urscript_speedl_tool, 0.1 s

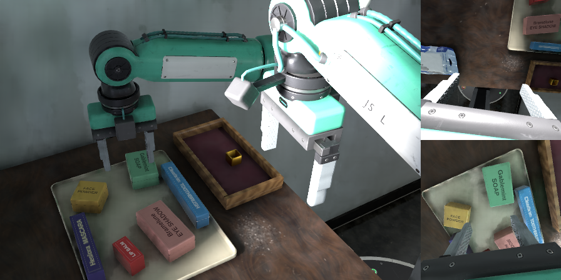R -152 522 632, 0 100 0, 96 0 29, 70. L 109 380 445, 0 100 0, -39 0 92, 110. Camera 620, 0 60 80, 100 0 0

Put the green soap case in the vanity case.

speedl(in_tool([0.017, 0.011, 0.010, 0.00, 0.00, 0.00]), a=5) # right
rq_move(93) # right
speedl(in_tool([0.000, 0.000, 0.000, 0.00, 0.00, 0.00]), a=5) # left
rq_move(0) # left
